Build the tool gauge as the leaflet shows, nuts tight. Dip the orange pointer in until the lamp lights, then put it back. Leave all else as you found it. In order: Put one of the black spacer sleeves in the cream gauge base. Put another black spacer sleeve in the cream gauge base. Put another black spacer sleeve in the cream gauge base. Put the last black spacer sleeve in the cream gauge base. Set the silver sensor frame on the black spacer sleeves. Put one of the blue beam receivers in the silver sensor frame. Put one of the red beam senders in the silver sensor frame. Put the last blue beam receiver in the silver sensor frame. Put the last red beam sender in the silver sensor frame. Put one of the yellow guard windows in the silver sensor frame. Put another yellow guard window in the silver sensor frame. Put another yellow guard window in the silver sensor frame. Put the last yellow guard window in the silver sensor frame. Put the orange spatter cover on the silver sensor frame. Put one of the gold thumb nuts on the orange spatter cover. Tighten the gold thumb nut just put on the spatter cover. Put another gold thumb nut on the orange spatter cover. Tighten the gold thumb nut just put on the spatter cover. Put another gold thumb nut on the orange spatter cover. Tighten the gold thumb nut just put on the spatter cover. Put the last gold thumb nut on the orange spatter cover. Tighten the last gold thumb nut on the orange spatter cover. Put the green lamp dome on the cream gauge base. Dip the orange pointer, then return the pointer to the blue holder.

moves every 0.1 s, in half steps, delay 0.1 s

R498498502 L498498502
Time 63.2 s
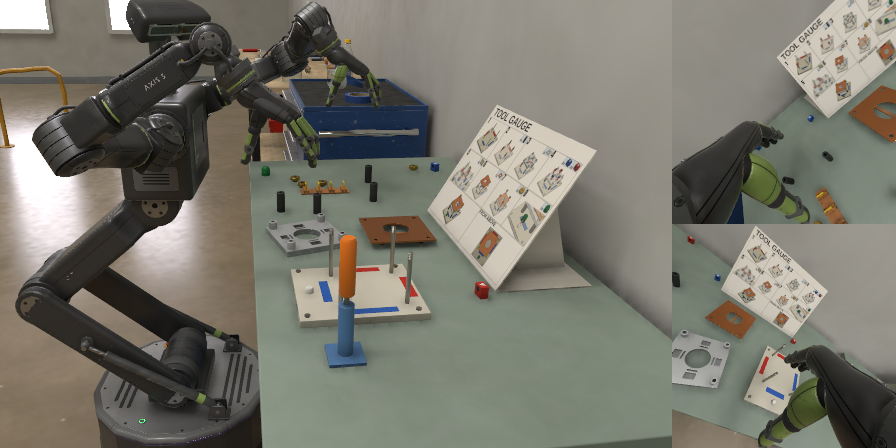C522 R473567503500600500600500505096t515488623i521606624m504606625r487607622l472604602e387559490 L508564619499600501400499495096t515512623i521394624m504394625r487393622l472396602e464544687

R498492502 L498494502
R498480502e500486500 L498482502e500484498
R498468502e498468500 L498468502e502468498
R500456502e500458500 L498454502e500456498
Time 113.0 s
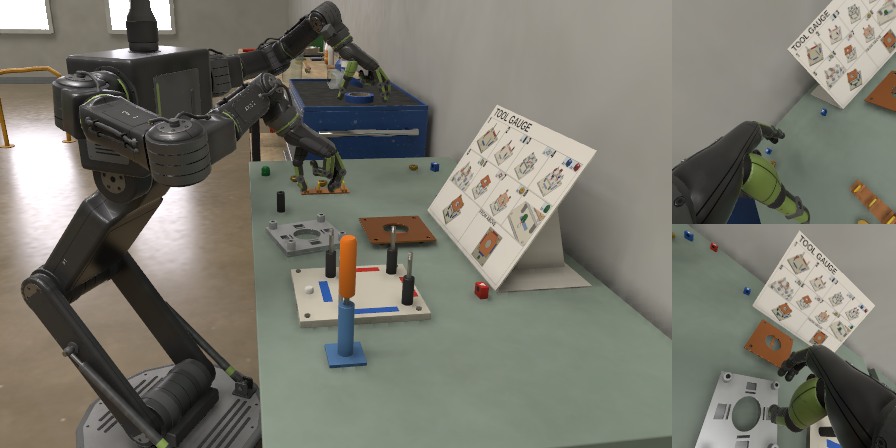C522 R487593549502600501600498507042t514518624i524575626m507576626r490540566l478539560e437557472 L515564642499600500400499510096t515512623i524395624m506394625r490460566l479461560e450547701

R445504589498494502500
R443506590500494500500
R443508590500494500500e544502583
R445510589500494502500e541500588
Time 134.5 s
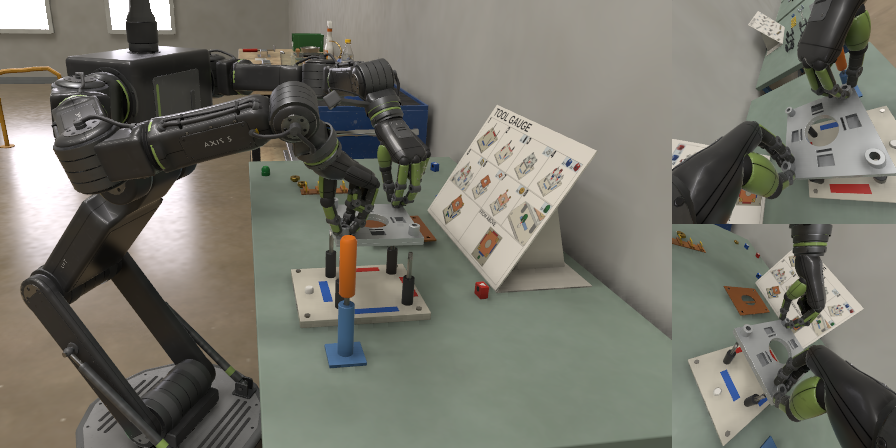C522 R502585467500600500579500562007t515535624i524557625m505558625r490543556l478542551e413553453 L526585500500600501446499584007t515466624i523445626m506442626r490457556l478458551e489545593

L496502503e495504493
Le496498491
hold
hold
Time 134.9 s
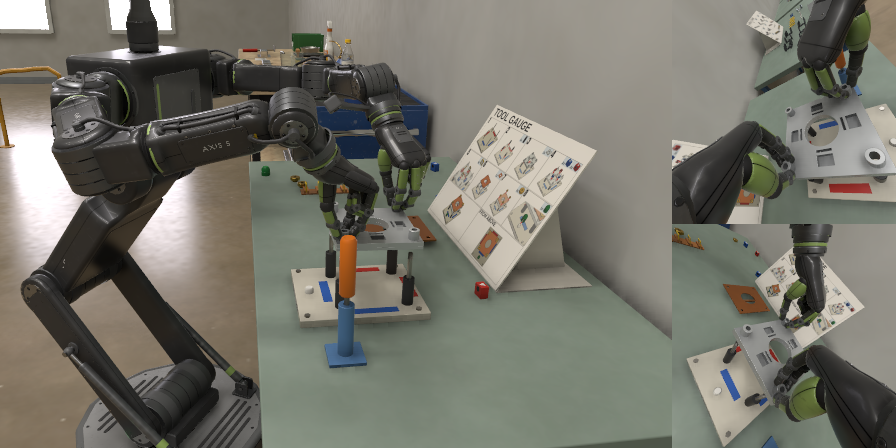C522 R502586467500600500579500561007t515535624i524557625m505558625r490543556l478542551e412554453 L526586500500600501446499584007t515466624i523445626m506442626r490457556l478458551e489546593

hold
hold
hold
R497496507 L494496503498500498500
R495498507498500498500 L492500503497500496500
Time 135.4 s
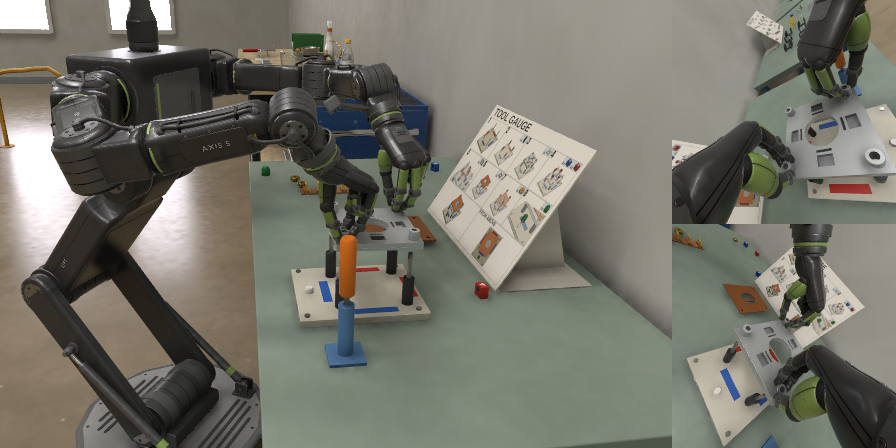C522 R501586467500600500579500561007t515535624i524557625m505558625r490543556l478542551e412554453 L526587500500600501446499584007t515466624i523445626m506442626r490457556l478458551e489546593

R495500505495500497500 L493502505495500497500
R493502505495500495500 L492502503495500497500
R495504507 L494504503497500496500
R497504505 L497506505
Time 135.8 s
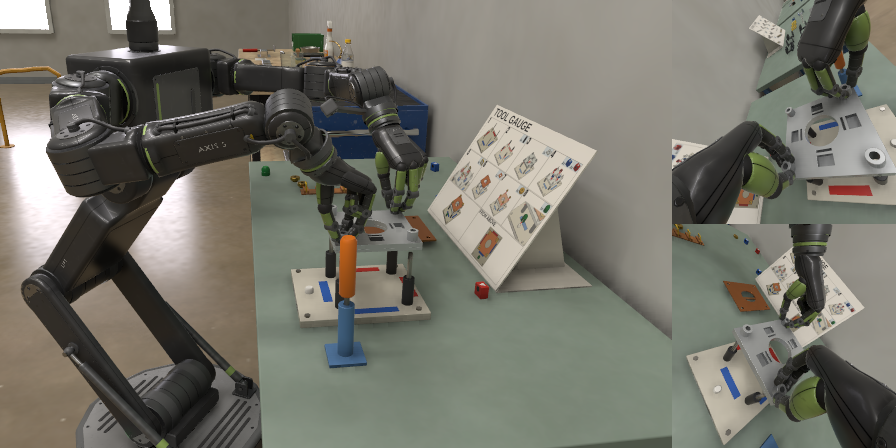C522 R501587467503600497579500561007t515535624i524557625m505558625r490543556l478542551e410554452 L525588500503600499446503584007t515466624i523445626m506442626r490457556l478458551e490547595

R499506504 L499506504
R499506504 L499506504
R499506504 L499506504
R497506505 L498508502
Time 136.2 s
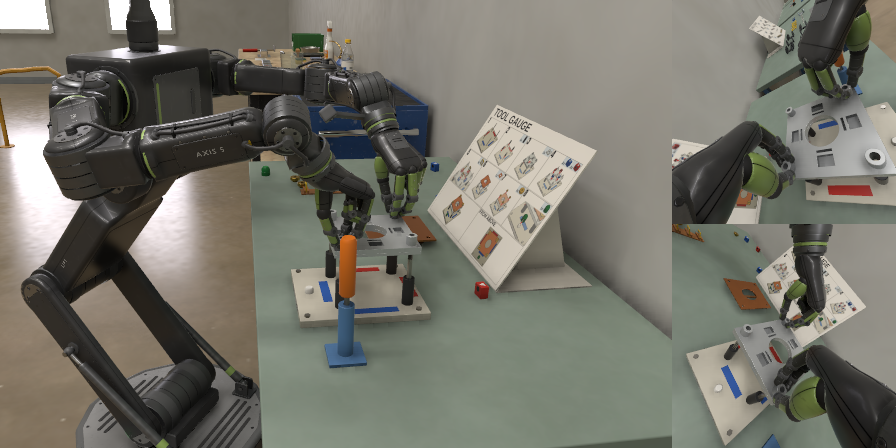C522 R501589467503600497579499561007t515535624i524557625m505558625r490543556l478542551e409555452 L525590500503600498446503584007t515466624i523445626m506442626r490457556l478458551e491548596

R497506505 L498508502
R497506505 L496506503
R499506504 L497504505
R499506504 L497506505
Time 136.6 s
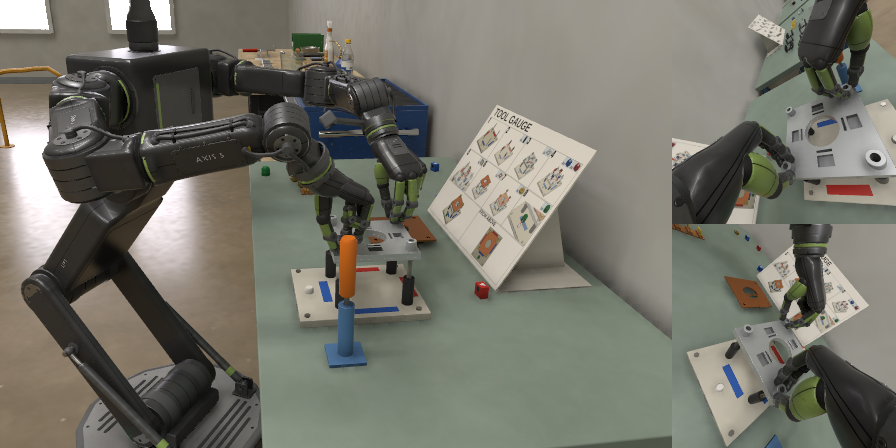C522 R500592467503600497579499561007t515535624i524557625m505558625r490543556l478542551e409556452 L525593500504600498446503584007t515466624i523445626m506442626r490457556l478458551e491550596

R499506504 L496506503
R497506505 L496506503
R496506503 L496506503
R496506503 L498506502
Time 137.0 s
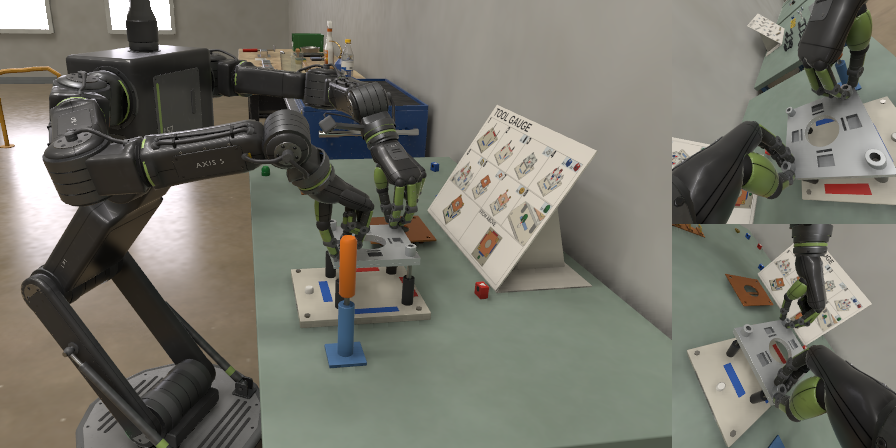C522 R500594467503600497579499561007t515535624i524557625m505558625r490543556l478542551e408557452 L525595500504600498446503584007t515466624i523445626m506442626r490457556l478458551e491551596

R498506502 L498506500
R498506502 L496506501t504478492i498512495m499512494
R498504502 L496506503
R499506504 L498508502
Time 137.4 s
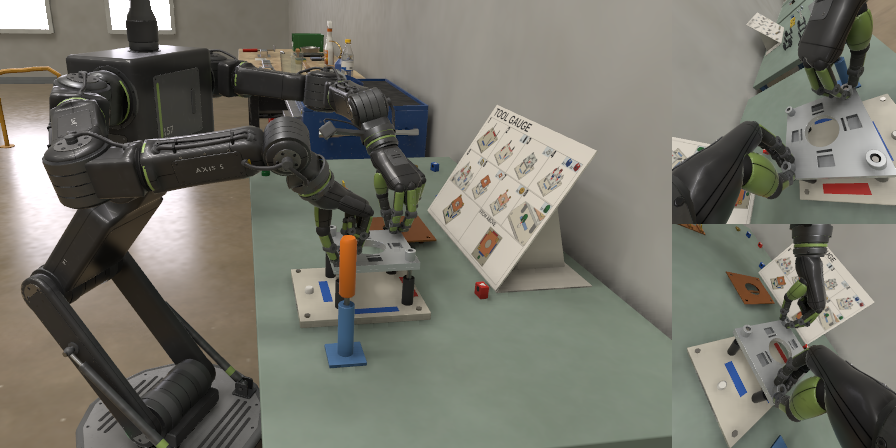C522 R500596467503600497579499561007t515535624i524557625m505558625r490543556l478542551e408558452 L525598500504600498446503584007t515467624i524445626m506443625r490457556l478458551e491552596

R499508504 L498508502
R496508503 L498506502i497510496m500510495
R496506503 L496504503
R496504503 L496504503
